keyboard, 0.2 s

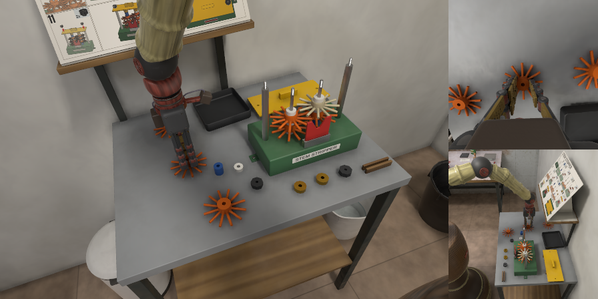R -157 514 498, 0 100 0, -30 0 95, 29. Base. Camera 545, -8 71 70, 99 11 0

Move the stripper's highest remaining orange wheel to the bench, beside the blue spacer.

> z18
